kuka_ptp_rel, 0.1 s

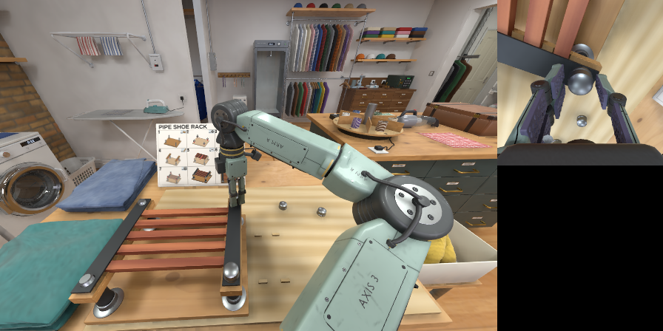R joints 74 109 -68 109 -64 104 125, 630 -108 159, 0 1 -100, 99 11 0, 40. Torso joints 618. Base. Camera 241 -28 510, 81 -26 -52, -31 -95 0

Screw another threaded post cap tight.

PTP_REL {A1 0.12, A2 0.60, A3 -0.32, A4 -0.02, A5 0.27, A6 -0.32, A7 -12.74}
